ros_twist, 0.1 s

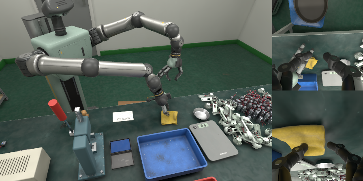R 750 132 36, 42 18 -89, -43 90 -2, 39, tips 0 -29 145, 23 103 129, 0 28 146, -23 102 129. L 692 298 162, 12 -14 -98, 79 61 1, 22, tips 0 21 145, 23 -102 129, 0 -19 147, -23 -102 129. Camera 941 -516 759, -42 63 -65, 83 55 0

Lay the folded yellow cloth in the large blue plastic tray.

right_twist: {linear: {x: 0.009, y: 0.006, z: -0.038}, angular: {x: 0.00, y: 0.00, z: 0.00}}
right_gripper: {position: 0.040}
right_thumb: {thumb_x: 0.000, thumb_y: 0.000, thumb_z: 0.000}
right_index: {index_x: 0.000, index_y: 0.000, index_z: 0.000}
right_middle: {middle_x: 0.000, middle_y: 0.000, middle_z: 0.000}
right_ring: {ring_x: 0.000, ring_y: 0.000, ring_z: 0.000}
left_twist: {linear: {x: 0.000, y: 0.000, z: 0.000}, angular: {x: 0.00, y: 0.00, z: 0.00}}
left_gripper: {position: 0.022}
left_thumb: {thumb_x: 0.000, thumb_y: 0.000, thumb_z: 0.000}
left_index: {index_x: 0.000, index_y: 0.000, index_z: 0.000}
left_middle: {middle_x: 0.000, middle_y: 0.000, middle_z: 0.000}
left_ring: {ring_x: 0.000, ring_y: 0.000, ring_z: 0.000}
